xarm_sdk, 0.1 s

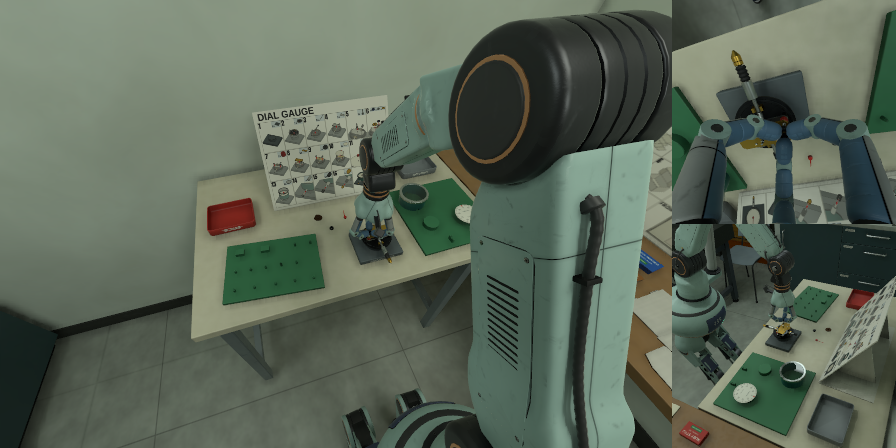R 447 -29 81, 0 0 -100, 71 71 0, 8, tips 0 -12 133, 10 6 133, -10 6 133. Base. Head -17 50. Camera 47 187 649, 62 -19 -77, -29 -96 0
arm.set_servo_cartesian([446.7, -29.3, 81.1, -180.0, 0.2, 134.9])
arm.set_gripper_position(46)
arm.move_thumb(0.0, -11.6, 132.6)
arm.move_index(10.5, 5.8, 133.0)
arm.move_middle(-10.4, 6.2, 132.6)
base.move(0.0, 0.0, 0.0)
head.move(-17.0, 49.9)

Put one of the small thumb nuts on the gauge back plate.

arm.set_servo_cartesian([446.6, -29.3, 75.9, -180.0, 0.2, 134.9])
arm.set_gripper_position(0)
arm.move_thumb(0.0, -8.0, 130.0)
arm.move_index(5.3, 3.1, 128.8)
arm.move_middle(-5.4, 3.4, 128.8)
base.move(-0.1, 0.0, 0.0)
